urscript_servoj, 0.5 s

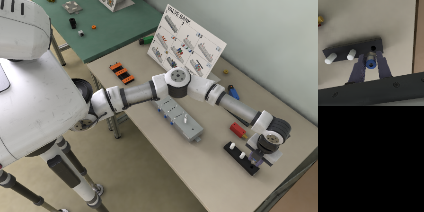R joints 14 97 96 62 81 87 -79, 704 -465 76, 1 -1 -100, 5 -100 1, 24. Torso joints 648. Base. Camera 180 -537 937, 36 48 -80, 80 -60 0
servoj([0.2509, 1.6918, 1.6820, 1.0795, 1.4210, 1.5180, -1.3706])
rq_move(200)
set_torso([0.648])
set_base([0.000, 0.000, 0.0000])

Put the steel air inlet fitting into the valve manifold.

servoj([0.1935, 1.7170, 1.6689, 1.1545, 1.4065, 1.5297, -1.4186])
rq_move(254)
set_base([0.000, 0.000, 0.0001])
